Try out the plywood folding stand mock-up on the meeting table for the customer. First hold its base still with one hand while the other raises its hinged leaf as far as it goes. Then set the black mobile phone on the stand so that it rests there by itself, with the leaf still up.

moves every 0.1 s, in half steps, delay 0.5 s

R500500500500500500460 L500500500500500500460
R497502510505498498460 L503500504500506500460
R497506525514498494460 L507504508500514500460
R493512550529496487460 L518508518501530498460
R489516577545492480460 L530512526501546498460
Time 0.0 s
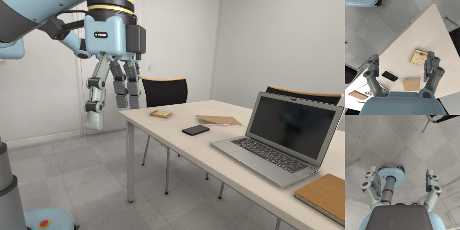C516 R478524323500600499486499401104e403492334 L446527517499600500514500599104e372489536

R479508599556488476460 L537516534501560498460
R468496611563488475470 L540518537503568499467
R454480611565486476500 L542520541504570497500
R445468604563484480500 L543520539502570496500
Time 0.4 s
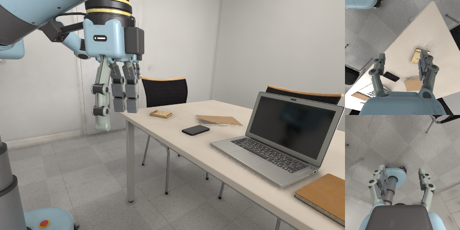C516 R478525326503600506487506401070e402494334 L447527518499600500520500598074e372490535

R446464583554486486500 L543520539502570496500
R456470559540488491500 L545520540504572497500
R473482532525492494500 L545520540504572497500
L545520540504572497500
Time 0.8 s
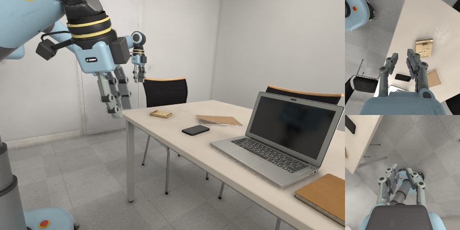C516 R473526346517589543498544410019e393506333 L454531525499600500558500581020e377494531

L544518542503570495500
L542518541503570495500
R499498502 L543518539504568497500
L541518535504566497500
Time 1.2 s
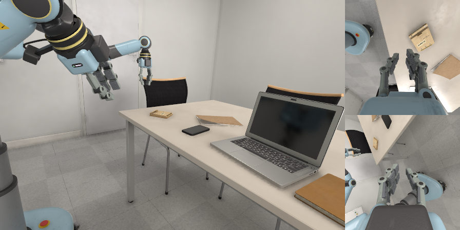C516 R464520361520569570511569428019e383516332 L463535533501600499590500544020e385496525

L534514530504554497500
L523508522504538497500
L514504513504522497500
hold
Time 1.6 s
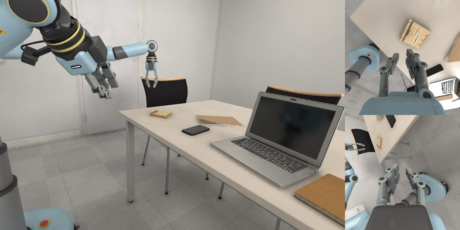C516 R463520362520567572511571431019e382517332 L472539541502600498600498497020e394494520

hold
hold
L500498500500500500500
hold
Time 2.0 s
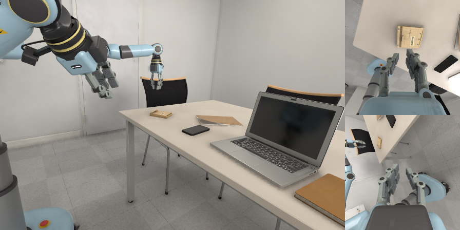C516 R463519362520567572511571431019e382517332 L478542546502600498593497464020e403488515

R500504500 L500504500
R500518500e500518500 L500516500e499518502
R498534499e500538500 L498532499e498538504
R498550499e500552500 L498550499e498552504
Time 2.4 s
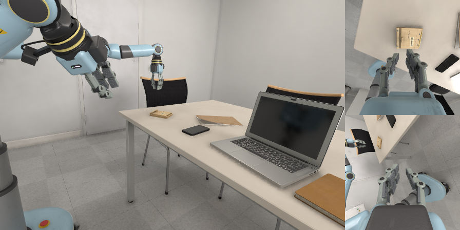C516 R463519362520567572511571431019e382517332 L478542546503600499592497462020e404488514

R500556500e497552501 L499558502e499552502
R500554500e499550502 L499554502e499550502
R498548499e500548500 L498546499e498550504
R498542499e503546499 L498542499e498548504
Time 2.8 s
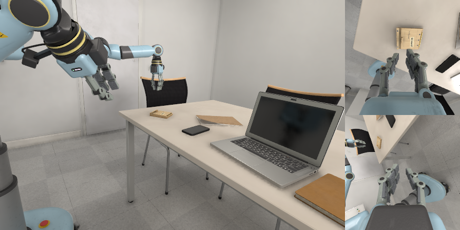C516 R463522362520567572511571431019e382518332 L478544546503600499592497462020e404489514

R498542499e503546499 L498542499e498548504
R500540500e504546500 L500540500e500548504
R500536500e504546500 L500536500e499548506
R500526500e507544499 L500528500e498546508
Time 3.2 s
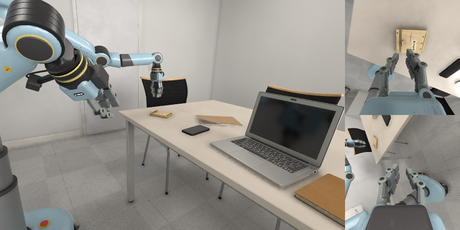C516 R464533362520567572511571431019e381528332 L478556546503600499592497462020e404499514

hold
hold
hold
hold
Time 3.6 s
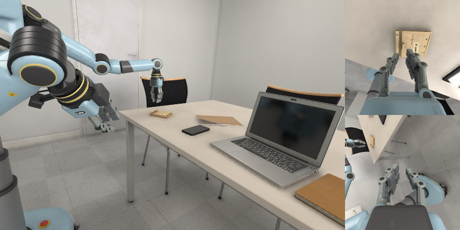C516 R463542362519567572511571431019e381537332 L478564546503600499592497462020e404509515

hold
hold
L501514498
L503530499
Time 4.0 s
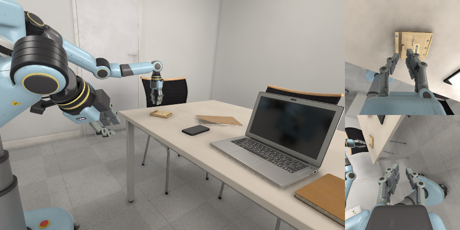C516 R464543362520567572512571431019e383543331 L478566546503600499592497462020e403515516

L504546500
L504550500
L503540499
L502526501501500498500
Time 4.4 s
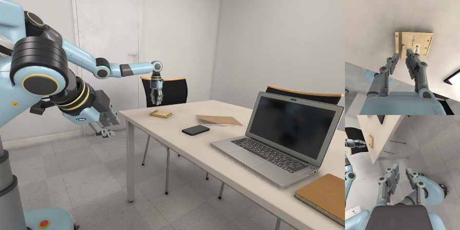C516 R463544362520567572511571431019e382543331 L478567546503600499592497462020e403515516

hold
L500504500
hold
hold
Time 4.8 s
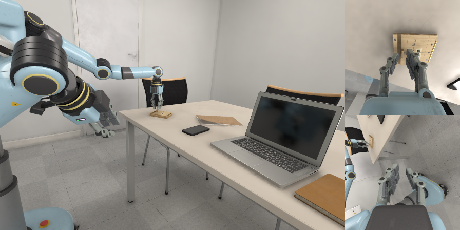C516 R464544362520567572511571431019e382543331 L479576546503600498592497462020e405515514

L498498499500500500487
hold
hold
hold
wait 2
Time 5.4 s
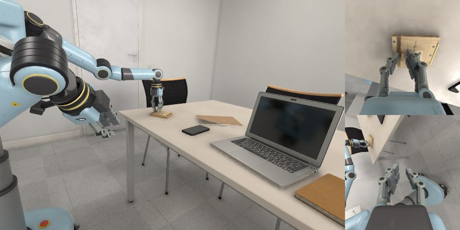C516 R463544362520567572511571431019e382543331 L479578546503600499592496462020e406515513

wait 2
L497500496500496500500
L490500488500490500500
L480500477500480500500
L467500464498468499500
L458500453498458499500
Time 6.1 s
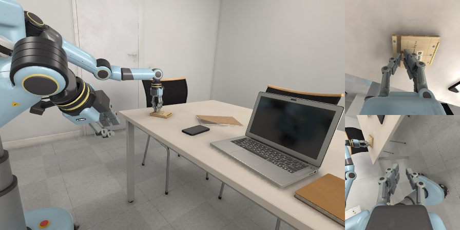C516 R463544362520567572511571431019e382543331 L479578546503600499592496462007e406516513

L453500446498452499500
L451500441497450501500
L449500440497448501500
L452500439497448501500
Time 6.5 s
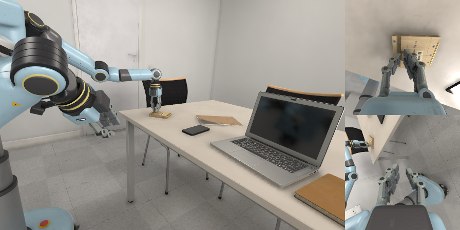C516 R464544362519567572511571431019e383543331 L477578543503600499596496471007e402519514

L453500437497446501500
L455500438497444501500
L455500438496444500500
L456500440496446500500
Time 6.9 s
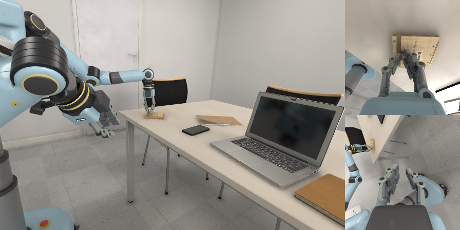C516 R463544362519567572511571431019e383543331 L468578532504600501600496504007e388527519

L459500442497448501500
L468500451497456501500
L477500464497468501500
L487500480497480501500
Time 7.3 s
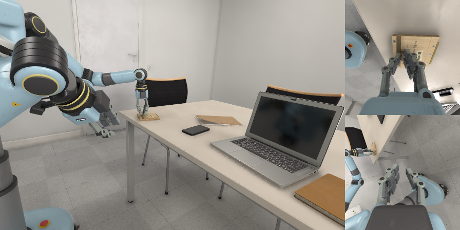C516 R463544362519567572511571431019e383543331 L458578520504600503591495540007e378530522

L493500492
hold
hold
hold
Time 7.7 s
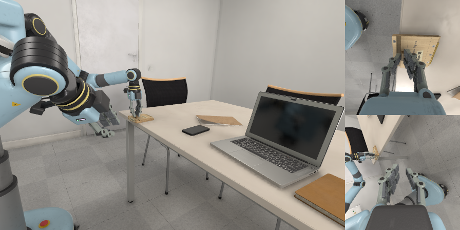C516 R463544362519567572511571431019e383543331 L451578509504600503574495568007e372533522

L500500500500500500533
hold
hold
hold
hold
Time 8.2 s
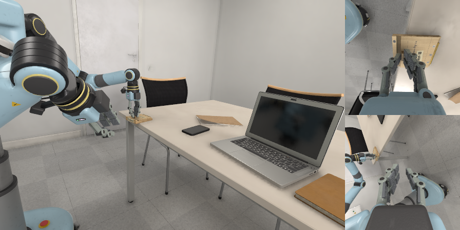C516 R463544362520567572511571431019e382543331 L450578508503600503569496572007e371534521

hold
hold
hold
L498496499504500497500
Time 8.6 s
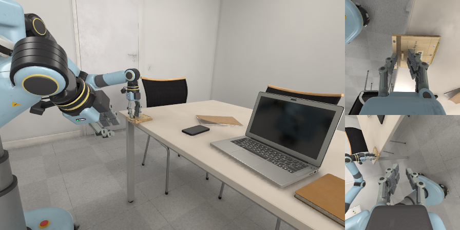C516 R463544362520567572511571431019e382543331 L450578508503600503569496572033e371534521

L498492499509500491500
L492488498518500482500
L485484495529500472500
L472484489538500463500
L460488482543500458500
L451496483545500458500
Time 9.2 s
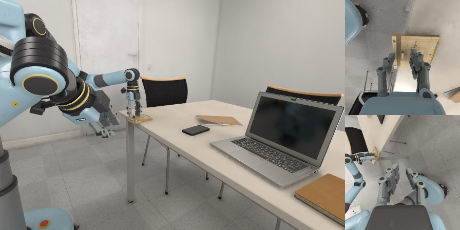C516 R464544362520567572511571431019e382543331 L450578508504600504569494572040e371534521

L452502485546498456500
L460508491546498456500
L470514498547498454500
L479520506549498455500
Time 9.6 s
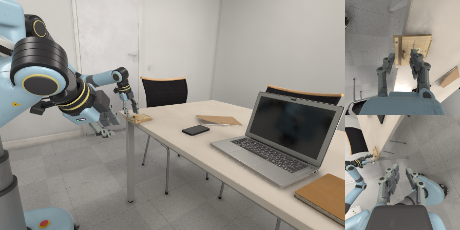C516 R464544362519567572511571431019e382543331 L446575506524594525565465567040e362535523

L485524508551498456500
L488524507548500457500
L489526504544500459500
L491524500536502467500
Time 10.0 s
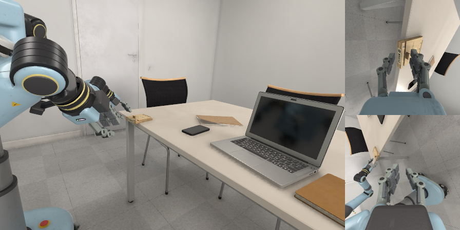C516 R463544362519567572511571431019e383543331 L438576504550571551548429551040e340548507

L494520499528502476500
L496512500516502486500
hold
hold
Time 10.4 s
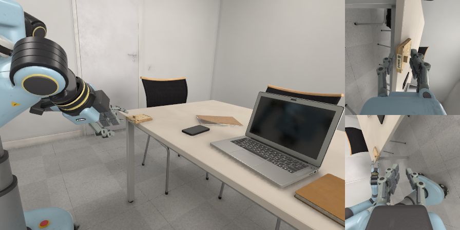C516 R463544362520567572511571431019e383543331 L435580506565533569522406524040e321553484

hold
L506500505
L513500511
L520500519
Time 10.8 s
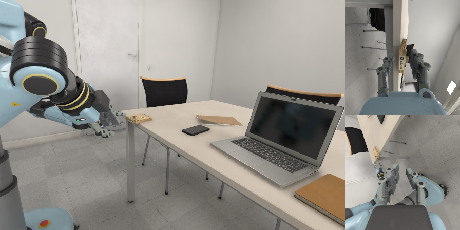C516 R463544362520567572511571431019e382543331 L434583506569511572507401508040e319554477

L522500524
L519500520500498500500
L515502514
L508500506
hold
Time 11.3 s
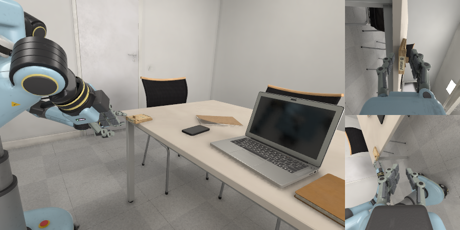C516 R463544362520567572511571431019e382543331 L435583507569511572507401508040e320554478

hold
hold
L500500500500500500460
hold
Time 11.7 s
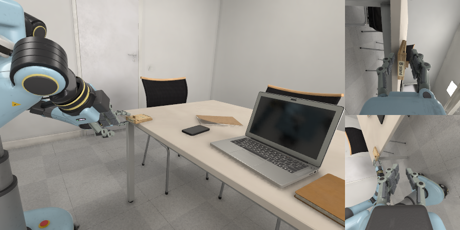C516 R463544362520567572511571431019e382543331 L439583511568511572507401508040e324555481

hold
hold
hold
hold
hold
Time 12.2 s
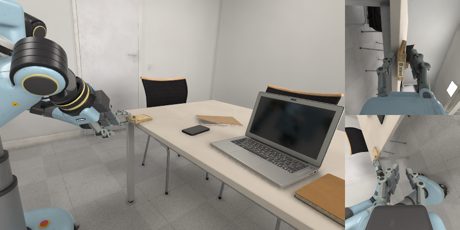C516 R463544362520567572511571431019e382543331 L439583511568511572507401508038e325555482

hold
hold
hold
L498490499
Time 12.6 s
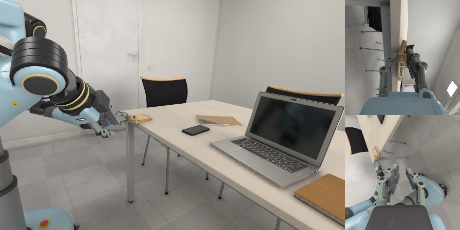C516 R463544362520567572511571431019e382543331 L439583511568511572507401508022e325555482

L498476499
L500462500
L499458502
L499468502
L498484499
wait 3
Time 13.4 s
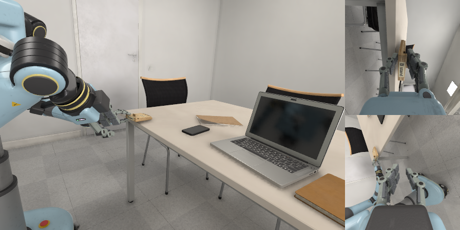C516 R463544362520567572511571431019e382543331 L439579511568511572508401508024e324554483

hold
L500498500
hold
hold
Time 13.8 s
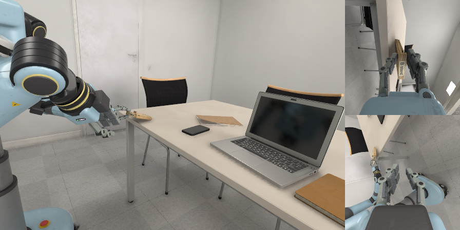C516 R463544362520567572511571431019e382543331 L439575511568511572507401508026e323554484

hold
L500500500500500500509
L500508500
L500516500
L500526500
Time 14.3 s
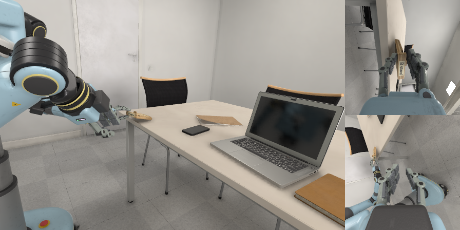C516 R463544362520567572511571431019e382543331 L439575511568511572507401508026e323554484

L500532500
L497532501
L498522499
L498512499
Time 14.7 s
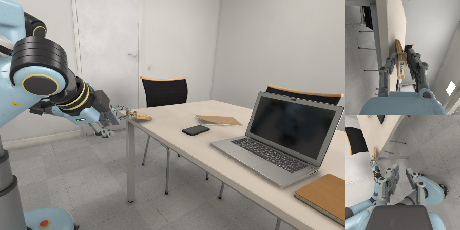C516 R463544362520567572511571431019e382543331 L439576511568511572507401508032e324554484

L500504500
hold
hold
L499498502500502500467
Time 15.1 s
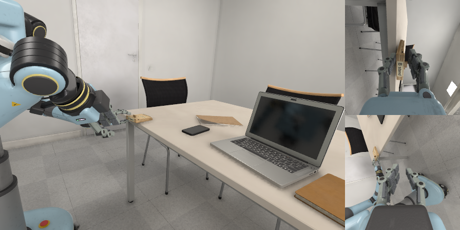C516 R463544362520567572511571431019e382543331 L439582511568511572507401508033e325555482

hold
hold
hold
hold
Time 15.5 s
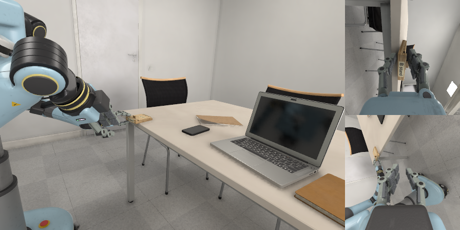C516 R463544362520567572511571431019e382543331 L439583511568511572507401508033e325555482

L497484501
L497468501
L500456500
L500460500
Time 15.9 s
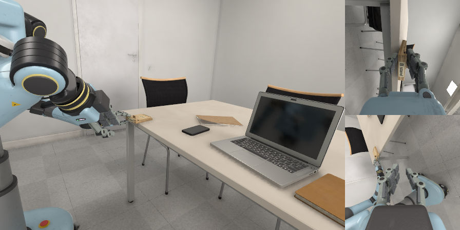C516 R463544362520567572511571431019e382543331 L439583511569511572507401508023e325555483

L500474500
L500488500
hold
L500498500
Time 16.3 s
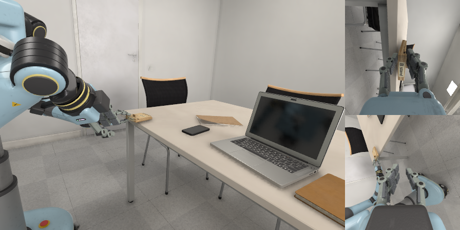C516 R463544362520567572511571431019e382543331 L439581511569511572508401508022e324554484

L500498500501500498500
hold
hold
L502490496500502500500
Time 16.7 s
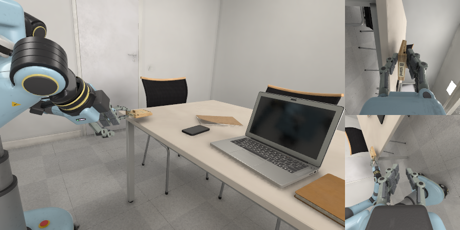C516 R463544362520567572511571431019e382543331 L439575511569511572508401508022e323553485

L506482487502506501500
L516474472501514503500
L526470455502524505500
L539466434503536508500
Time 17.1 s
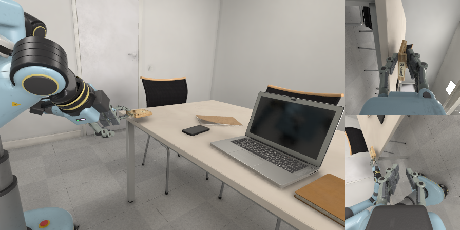C516 R463544362520567572511571431019e382543331 L439575511569511572507401508022e323554485

L548466419505544509500
L555468406505550512500
L557472401505554513500
L558472399505556513500
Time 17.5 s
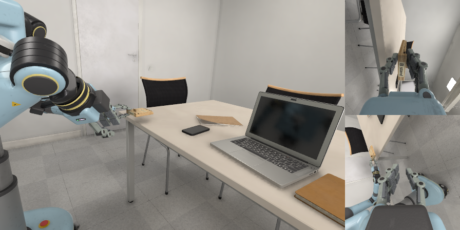C516 R463544362520567572511571431019e382543331 L441572508573512567510401507022e323553485

L556470398503556512500
L554472399505556513500
L552472398505556512500
L547472400507556512500
